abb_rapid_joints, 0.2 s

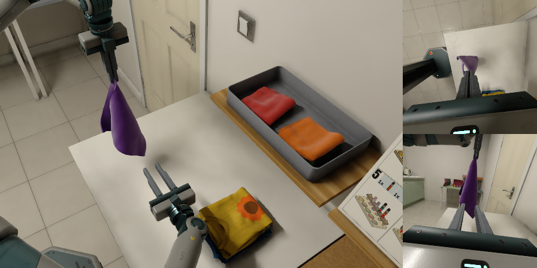R joints 52 57 -82 97 -7 47 -117, 539 -131 220, 3 100 -3, 100 -3 0, 29. L joints 108 30 -88 106 -72 97 167, 547 109 427, 0 0 -100, 100 0 0, 3. Torso joints 782. Base. Camera 296 -793 1115, 37 58 -73, 84 -54 0
T_ROB_R: MoveAbsJ [52.3,56.8,-81.7,97.4,-7.1,47.4,-116.5], vmax, fine, tool0;
T_ROB_R: g_MoveTo 29.4;
T_ROB_L: MoveAbsJ [108.1,30.4,-87.6,106.1,-72.1,96.6,167.3], vmax, fine, tool0;
T_ROB_L: g_MoveTo 2.7;
Set_torso [782.2];
Set_base [0.0,0.0,0.0];

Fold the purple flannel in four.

T_ROB_L: MoveAbsJ [108.1,30.4,-87.6,106.1,-72.0,96.6,167.3], vmax, fine, tool0;
T_ROB_L: g_MoveTo 0.0;
